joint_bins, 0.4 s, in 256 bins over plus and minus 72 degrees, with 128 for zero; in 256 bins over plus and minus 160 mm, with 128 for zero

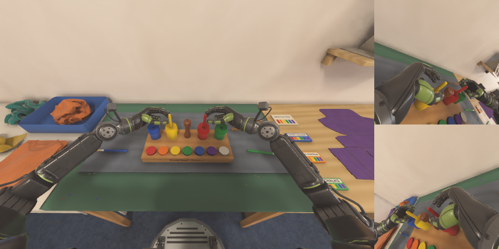R joints 24 41 -22 111 82 -39 53, 505 -95 172, 0 97 -23, 100 -1 -1, 31, tips 15 24 124, 24 70 126, 7 70 125, -10 40 66, -21 39 59. L joints 35 52 -41 109 93 -24 51, 504 92 168, -1 -98 -22, -100 1 1, 31, tips 15 -24 124, 24 -69 125, 6 -70 125, -10 -40 66, -21 -39 60. Torso joints 359. Base. Head 0 45. Camera 103 0 530, 71 0 -71, 0 -100 0

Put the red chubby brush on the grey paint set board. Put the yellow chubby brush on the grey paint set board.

129 126 126 129 124 128 131 31 128 137 129 128 118 128 128 118 128 128 128 128 128 128 128 130 126 125 128 121 129 135 30 128 118 128 128 138 128 128 138 128 128 128 128 128 128 128 128 128 128 128 128 128
